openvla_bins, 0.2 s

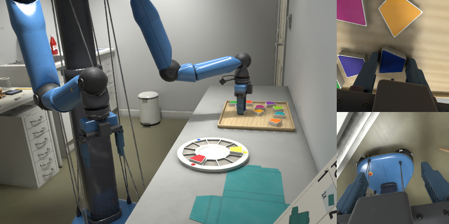R -187 129 855, 6 94 32, -83 23 -51, 94. L 337 -13 1358, 6 94 32, -40 32 -86, 49. Camera 474, -6 -94 -32

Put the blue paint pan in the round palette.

128 128 128 128 128 128 255 127 128 128 128 128 128 96
